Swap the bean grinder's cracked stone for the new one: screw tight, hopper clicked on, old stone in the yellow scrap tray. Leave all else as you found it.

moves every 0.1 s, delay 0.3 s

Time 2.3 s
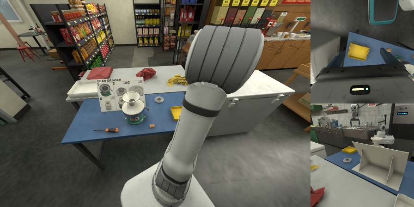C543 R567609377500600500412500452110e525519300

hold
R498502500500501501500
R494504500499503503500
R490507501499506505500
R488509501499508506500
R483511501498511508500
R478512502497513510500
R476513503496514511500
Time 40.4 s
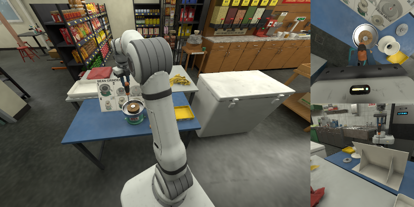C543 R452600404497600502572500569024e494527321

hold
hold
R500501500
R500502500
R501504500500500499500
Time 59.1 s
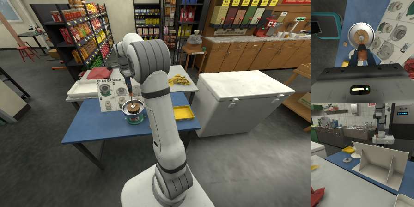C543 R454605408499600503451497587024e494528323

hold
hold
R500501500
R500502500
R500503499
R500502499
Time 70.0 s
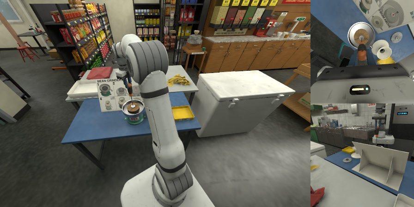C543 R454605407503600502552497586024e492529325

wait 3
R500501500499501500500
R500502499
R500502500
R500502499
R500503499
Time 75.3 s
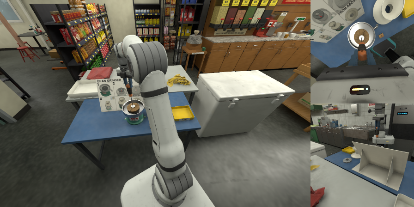C543 R454606407502600498596497471024e492530327

R500504499499477500500
hold
hold
hold
R500502500
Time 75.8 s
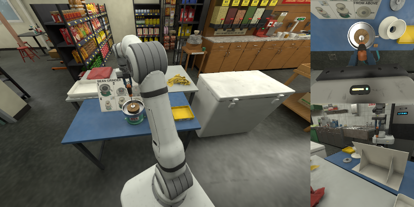C543 R454606407503600499597497523024e492530326

R500500500
R500498499
R501496498
R501495498
R500495500
R500497501
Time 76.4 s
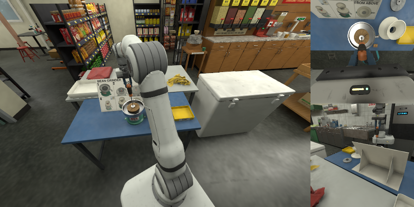C543 R454606407503600499597497523024e492530326

hold
hold
R500499501500518500500
R499499501500537500500
R500500501501546500500
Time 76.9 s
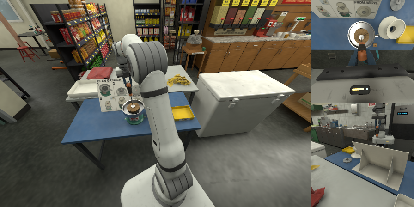C543 R454604407503600498597497523024e492530326

R501500500501547500500
R501499500500547500500
R500499500500547500500
R500500500500547500500
R501499500500547500500
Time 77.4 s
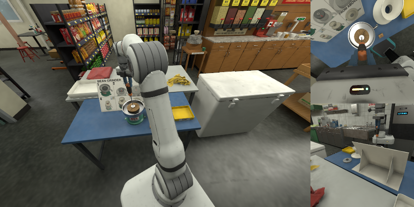C543 R454604407501600497587497451024e493530326

R501499500500547500500
R501500500500547500500
R500500500500547500500
R500500499500547500500
R500500499499547500500
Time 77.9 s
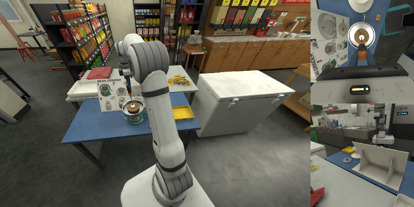C543 R454604408499600497530497404024e493530326

R501500499499547500500
R501500500500547500500
R500500499500547500500
R499499499500547500500
R499499500500547500500
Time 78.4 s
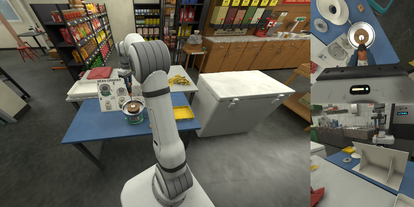C543 R454604408497600498449497414024e494529325

R500499500500547500500
R500499499500547500500
R500499499500547500500
R500500499501547500500
R500500500500547500500
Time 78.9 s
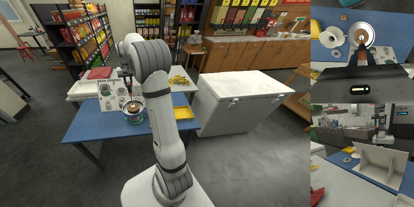C543 R454604408497600501402497481024e494529324

R500499500500547500500
R499500500500547500500
R499500500500547500500
R500500499500547500500
R500499500500545500500
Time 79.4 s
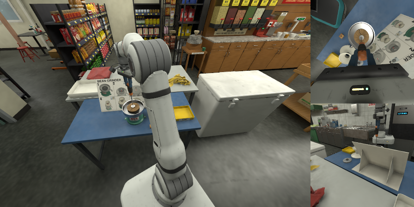C543 R455604408499600503420497560024e494528323

R500500500500530500500
hold
hold
hold
hold
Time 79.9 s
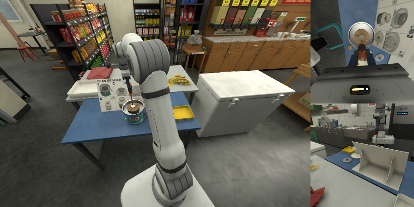C543 R455604408501600503476498597024e493529324

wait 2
R500500499
R501501499
R501502500
R501503500
R500503500
R500503499
R500502500
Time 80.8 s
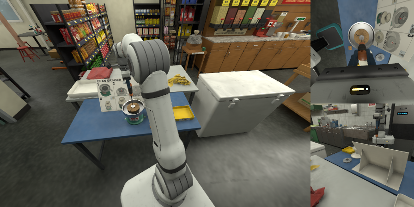C543 R455605407501600503476497597024e493529324

R500502500
hold
hold
R500503500500486500500
R500503500500472500500
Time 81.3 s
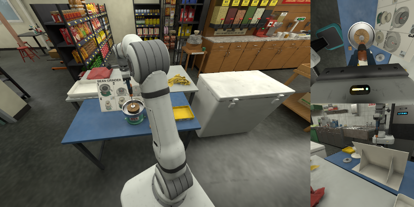C543 R455606407501600503476497597024e493529324

R501503500500464500500
R501503500500463500500
R500503501500463500500
R500503501500463500500
R500503501500463500500
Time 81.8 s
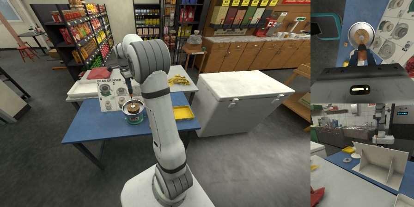C543 R455606408500600503442497581024e493528324

R501503500500462500500
R500503501500462500500
R500503501500463500500
R500503501500463500500
R501503500500463500500
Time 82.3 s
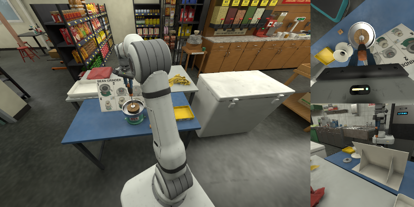C543 R455606408498600503404497528024e494528323

R500503500500463500500
R500503500500463500500
R500503500500463500500
R500503500500463500500
R500503501500463500500
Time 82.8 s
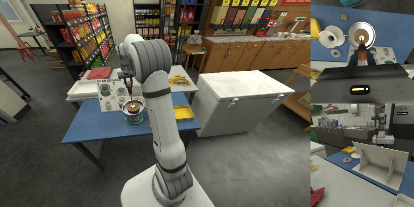C543 R454606408497600501407498465024e494528324

R500503501499463500500
R500503501499463500500
R500503500500462500500
R500503500500462500500
R500503500500463500500
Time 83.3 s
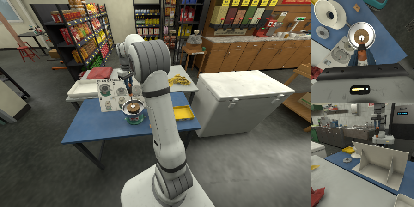C543 R454606408497600499447497415024e494529325

R499503500499463500500
R499503500500463500500
R499503500500463500500
R500503500499463500500
R500503500499462500500
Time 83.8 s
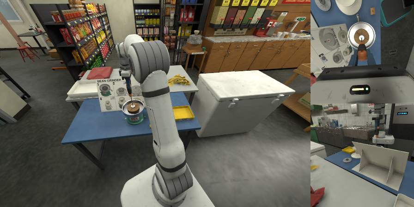C543 R454606408498600497510498401024e493530326

R500503499499462500500
R500503499500463500500
R500503499499463500500
R500503500499463500500
R500504500499463500500
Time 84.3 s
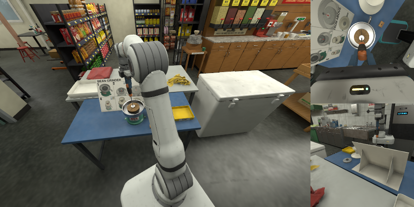C543 R454606407500600497569498427024e493530327

R500503499499463500500
R500503499500463500500
R500503499499463500500
R500503500499465500500
R500503500499477499500
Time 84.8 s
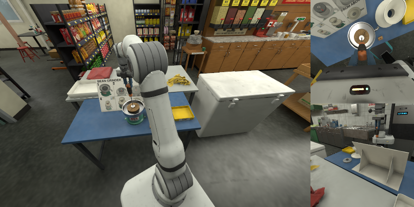C543 R454606407502600498599498484024e492530327

hold
R500503499500498500500
hold
hold
R500502500
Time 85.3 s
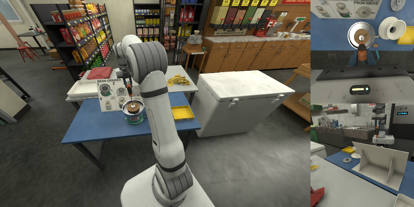C543 R454606407503600499597497523024e492530326

R500500500
R500498500
R500497500
R501495500
R500495500
hold
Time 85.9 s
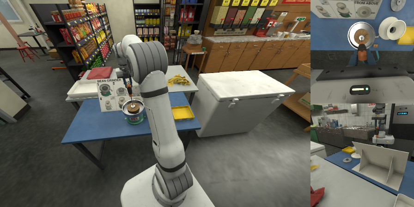C543 R454606407503600499597497524024e492530326

hold
hold
R501500500500518500500
R501500500500537500500
R501500500500547500500
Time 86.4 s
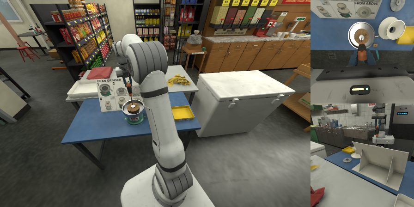C543 R454604407503600499597497524024e492530326

R500500500500547500500
R500499500500547500500
R501499500500547500500
R501499500500547500500
R501500500500547500500
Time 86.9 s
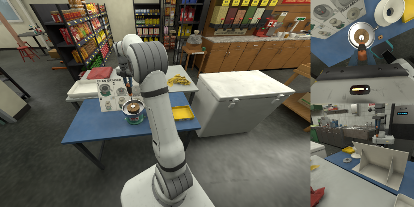C543 R454604407502600497594497466024e493530326

R501500500500547500500
R501500500500547500500
R500499499500547500500
R500500499499547500500
R500500499499547500500
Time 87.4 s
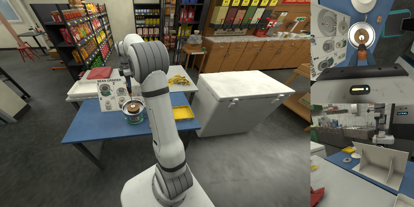C543 R454604408499600497538498407024e493530326

R500500499500547500500
R500499499500547500500
R500499499500547500500
R500500500500547500500
R500500500500547500500
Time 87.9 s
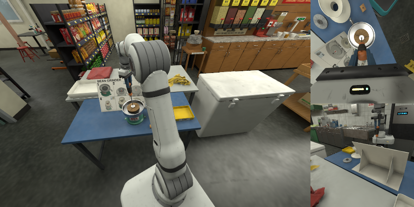C543 R454605408497600498456497410024e494529325

R500499499500547500500
R500499500500547500500
R500499500500547500500
R500500500500547500500
R500500499500547500500
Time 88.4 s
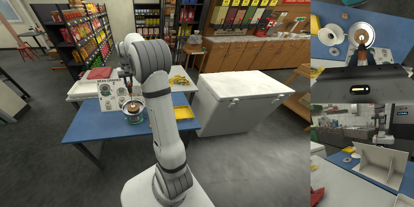C543 R454604408497600501404497473024e494528324

R500499499500547500500
R499499500500547500500
R500499500501547500500
R500500500500548500500
R500500499500545500500
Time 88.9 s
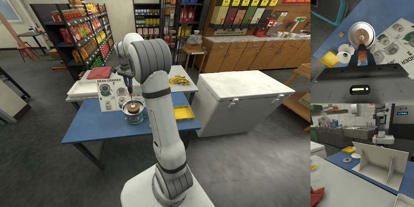C543 R455604408499600503415498553024e494528323

R500500500500529500500
R500500500
R500499499500502500500
hold
hold
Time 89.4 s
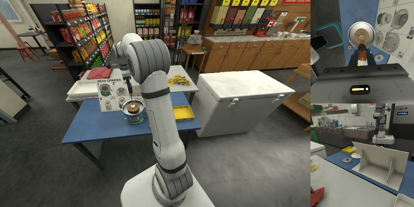C543 R455605407501600503476497597024e493528323

R499501500
R499502500
R499503500
R500502500
R500502499
R500502499
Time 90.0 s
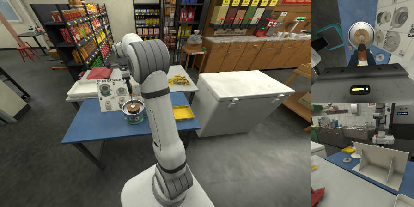C543 R455605407501600503476498597024e493529323

R500502500
R500503500
hold
hold
R500503500500486500500
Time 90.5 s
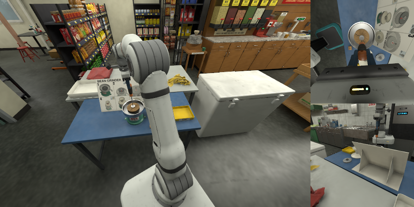C543 R454606407502600503476497597024e493529324

R500503500500471500500
R500503500500464500500
R500503501500463500500
R500503501499463501500
R500504501500463501500
R500504500500463501500
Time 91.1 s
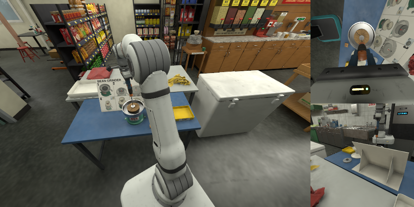C543 R454606407501600504447497585024e493528323

R500504500500463500500
R500504501500463500500
R500504501499462501500
R500504500499462501500
R500504500500463500500
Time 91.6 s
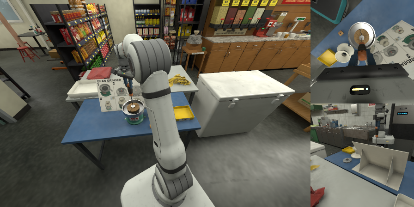C543 R454606408499600503406498535024e494528323

R499504500500463500500
R500504500499463501500
R500504501499463501500
R500504501499463501500
R499504500499462500500
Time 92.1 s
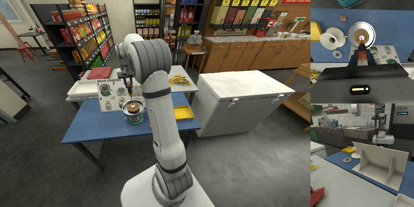C543 R454606408498600502404498471024e494528324

R499504500499462500500
R499504500499463500500
R500504500499463501500
R500504500499463501500
R499504500499463501500
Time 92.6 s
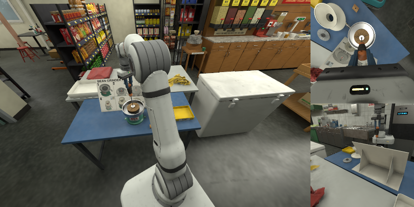C543 R454606408497600499442498418024e494529325

R499504500499463500500
R499504500499462500500
R500504500499462500500
R500504500499463500500
R500504500499463500500
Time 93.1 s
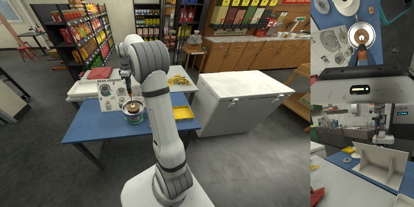C543 R454606408498600498503498400024e493530326

R500504499499463500500
R500504499500463500500
R500504499499463500500
R500504500499463500500
R500504500499462500500
